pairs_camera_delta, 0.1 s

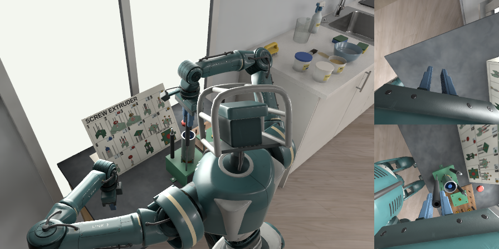R 4 -12 1084, -2 73 68, -54 -58 61, 17. L -281 303 1146, -2 73 69, -13 -68 72, 22. Base. Camera 1090, 2 -73 -68

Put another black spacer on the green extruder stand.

R: position x=+0 y=+8 z=+8 rotation rx=-0.1 ry=+0.0 rz=+0.0 grip=-17 | L: position x=+0 y=+0 z=+0 | base forward=+0 left=+0 turn_left=+0.0
